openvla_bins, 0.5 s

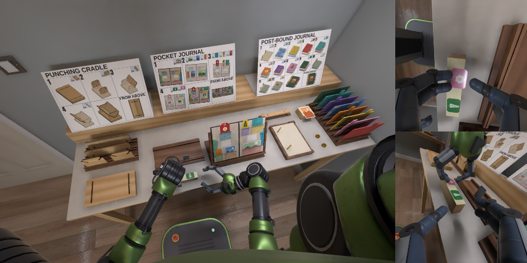R 37 214 832, -89 -14 43, 18 -98 5, 50, tips 0 -34 145, 12 33 147, -12 33 146. L -105 219 856, 1 58 82, -24 -79 56, 27, tips 0 22 129, 12 -22 130, -12 -22 130. Base. Camera 1704, 0 -53 -85

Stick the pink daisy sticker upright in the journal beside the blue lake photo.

128 128 128 128 128 128 102 128 128 128 128 128 128 128 128 128 128 131 126 128 128 128 41 128 126 128 128 129 128 128 130 129 128 128 128
